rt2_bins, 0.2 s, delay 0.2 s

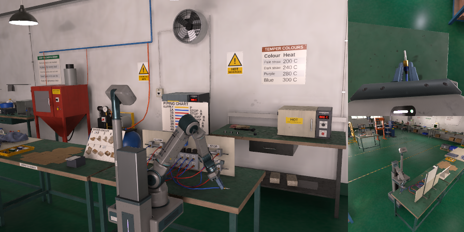R 391 -296 872, 11 -49 -87, -97 -23 0, 13. Base. Camera -1289 -938 1625, 85 50 -16, 50 -86 -3

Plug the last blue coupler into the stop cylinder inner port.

0 128 133 161 128 128 141 254 128 128 128
